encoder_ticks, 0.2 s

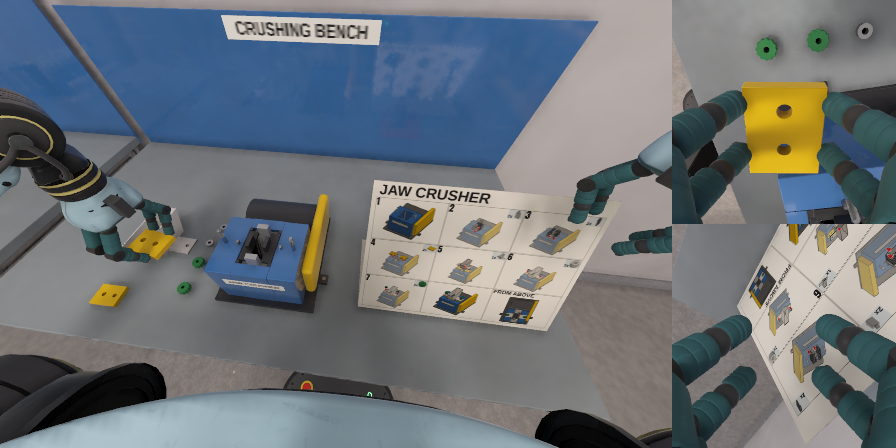R joints 144 80 -108 120 116 -115 15, 331 -331 314, 0 -1 -100, 87 49 0, 36, tips 19 -26 131, 19 26 131, -19 26 131, -19 -26 131. L joints -34 80 54 130 -84 110 22, 322 375 196, 0 1 -100, 98 -21 0, 42, tips 18 29 130, 19 -29 131, -19 -29 131, -19 30 131. Torso joints 633. Camera 126 7 545, 60 5 -79, 9 -100 0
3689,2962,814,3419,3371,735,2217,36,19,-26,131,19,26,131,-19,26,131,-19,-26,131,1658,2956,2662,3531,1090,3303,2297,42,18,29,130,19,-29,131,-19,-29,131,-19,30,131,633

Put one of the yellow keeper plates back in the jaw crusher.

3689,2963,814,3418,3371,735,2217,37,19,-26,132,19,26,131,-19,26,131,-19,-26,131,1667,3071,2639,3520,1157,3238,2417,27,18,16,127,19,-8,125,-19,-8,125,-19,7,124,633
